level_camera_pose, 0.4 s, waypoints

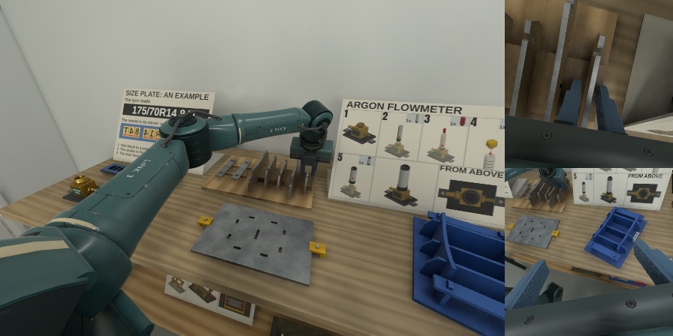R 350 40 3, -8 60 80, 99 -1 11, 110. L 178 311 553, 13 92 37, 95 -1 -31, 20. Base. Head 34 28. Camera 367, 0 48 88, 100 0 0
R587510251492560580599499511110 L544578388513592537595499469020 B500500500 E500500

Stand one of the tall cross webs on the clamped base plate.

L544579388
